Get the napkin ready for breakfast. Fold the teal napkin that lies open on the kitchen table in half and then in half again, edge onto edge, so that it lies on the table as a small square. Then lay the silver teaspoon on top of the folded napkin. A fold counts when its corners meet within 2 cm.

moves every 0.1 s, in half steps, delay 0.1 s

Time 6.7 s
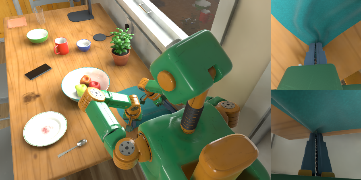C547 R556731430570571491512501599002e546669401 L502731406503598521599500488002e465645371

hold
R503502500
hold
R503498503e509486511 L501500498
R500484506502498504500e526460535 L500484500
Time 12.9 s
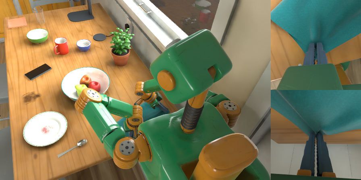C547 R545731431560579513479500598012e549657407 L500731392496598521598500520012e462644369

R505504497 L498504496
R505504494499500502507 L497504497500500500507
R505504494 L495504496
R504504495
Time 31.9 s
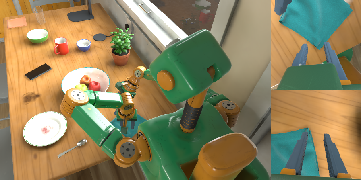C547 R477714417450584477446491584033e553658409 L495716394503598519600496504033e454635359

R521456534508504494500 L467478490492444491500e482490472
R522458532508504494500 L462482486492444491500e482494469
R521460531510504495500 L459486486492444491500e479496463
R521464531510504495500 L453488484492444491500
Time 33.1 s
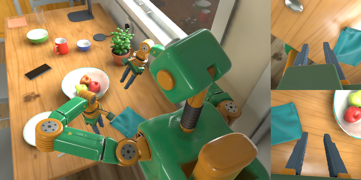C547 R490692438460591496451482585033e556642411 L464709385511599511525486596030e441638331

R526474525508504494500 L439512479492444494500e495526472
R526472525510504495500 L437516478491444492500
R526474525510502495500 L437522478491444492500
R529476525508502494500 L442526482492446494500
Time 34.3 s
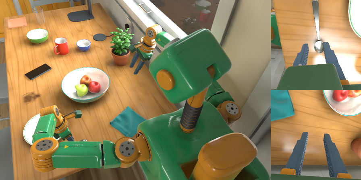C547 R500680451467594509454476585033e554635408 L437719377517598512443500582030e440646322

hold
R504502495
L503500500
hold
hold
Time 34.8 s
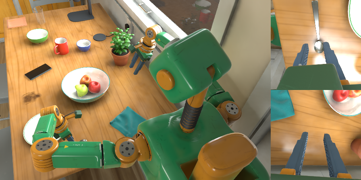C547 R500680451468594509454476585033e554635409 L437719377517598512443500582030e440646322

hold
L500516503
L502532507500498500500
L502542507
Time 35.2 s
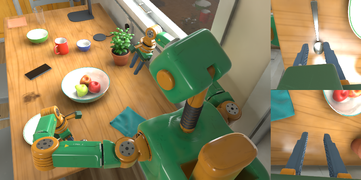C547 R500680451468594509454476585033e554635409 L437722377517598512443500582030e440647323

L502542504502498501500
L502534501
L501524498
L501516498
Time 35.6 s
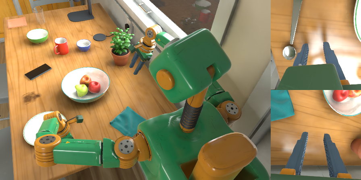C547 R500680451468594509454476585033e554635409 L437730378517598512442500582030e440649327

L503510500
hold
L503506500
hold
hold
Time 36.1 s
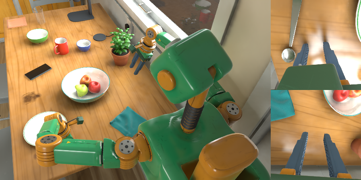C547 R500680450467594509454476585033e554635409 L437731378517598512442500582030e440650328

L503486497500502500500
L505468494500506500500
L509454484500514500500
L513454472498524499500
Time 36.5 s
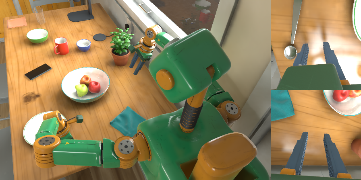C547 R500680451468594509454476585033e554635409 L437727378517598512445499583030e440649326

L516468466500530497500
L514484465498534499500
L513496466498534499500
L513502469498530499500
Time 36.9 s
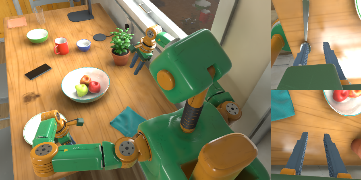C547 R500680451468594509454476585033e554635409 L439722371519598508465499594030e440648319

L512510473498524499500
L510514479498518499500
L506510487500510500500
L504504495
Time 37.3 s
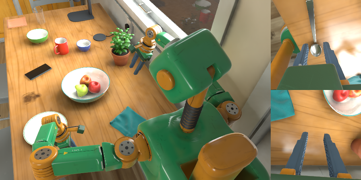C547 R500680451468594509454476585033e554635409 L441724366521598504480500598030e440649317

hold
hold
L501514498
L503530497
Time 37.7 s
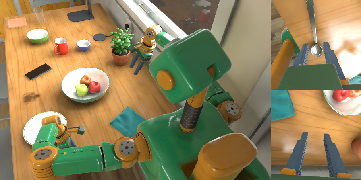C547 R500680451468594509454476585033e554635409 L441725366520598504481500598030e440649317

L501532498
L501524498
L503516500
L503510500
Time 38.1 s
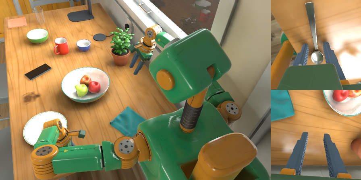C547 R500680451468594509454476585033e554635409 L441731366521598504480500598030e440650319

hold
hold
hold
hold
L501502498498500499490
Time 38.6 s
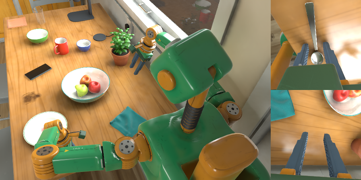C547 R500680450467594509454476585033e554635409 L441731366520598505480499598030e440650319

L501502498497500500470
L503500497
hold
L504500495
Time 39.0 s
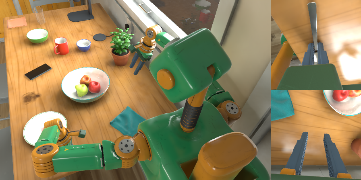C547 R500680451468594509454476585033e554635409 L441731367520598504480500598006e440650319

L504500498500500500500
L503490500
L503476500
L503456500
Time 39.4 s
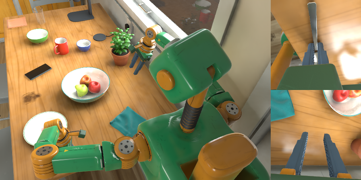C547 R500680451468594509453476585033e554635409 L441730366520598504480500598006e440650319

L503442500
L504458498
hold
hold
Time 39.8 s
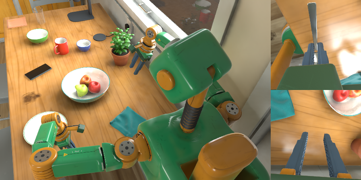C547 R500680451467594509454476585033e554635409 L441721366520598504480500598006e441649316

hold
L525486516500502500500
L550474534500504500500
L566470549501506498500
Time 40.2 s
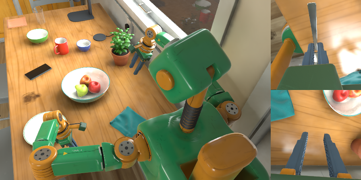C547 R500680451468594509454476585033e554635409 L444720368520598503481501598006e440648317

L577472558501506498500
L583478560501506498500
L584484561503506497500e506482570
L584488561504508498500e512482576
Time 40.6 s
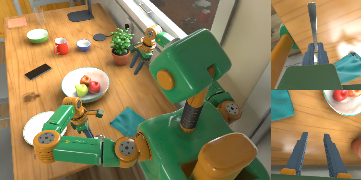C547 R500680451468594509454476585033e554635409 L459715380520598502486501599006e440646328

L584492561504508498500e519484579
L587496561503508497500e527490583
L586498560503508497500e534494581
L586502563503506497500
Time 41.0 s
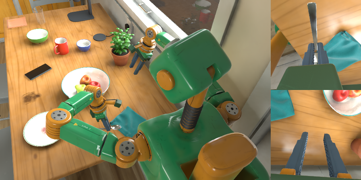C547 R500680451468594509454476585033e554635408 L476713393520598501492501600006e444642345

L584510561503506500500
L583520560503506500500
L577532555504506498500
L557550541
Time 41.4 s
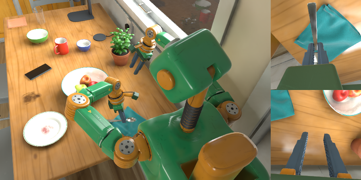C547 R500680451468594509454476585033e554635408 L491716404520598499496502600006e455643362

L536560525
L519554511
L509540505503500500500
L503522500
